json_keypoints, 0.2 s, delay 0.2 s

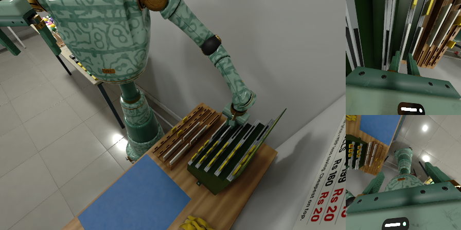R 342 -64 714, 0 0 -100, 0 -100 0, 110. L 292 596 251, 0 0 -100, -67 -74 0, 20. Base. Camera 728 337 959, -57 -4 -82, -3 100 -3
{"right": {"points": [342.6, -64.3, 834.3, 342.3, 0.7, 714.3, 342.4, -129.3, 714.3]}, "left": {"points": [291.6, 595.4, 371.1, 278.7, 580.9, 251.1, 305.4, 610.4, 251.2]}, "base": [0.0, 0.0, 0.000]}

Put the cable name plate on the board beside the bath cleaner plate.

{"right": {"points": [341.9, -64.5, 834.5, 341.8, 0.5, 714.5, 341.8, -129.5, 714.4]}, "left": {"points": [284.3, 541.5, 394.5, 271.2, 526.6, 274.5, 297.8, 556.1, 274.5]}, "base": [0.2, 0.0, 0.000]}
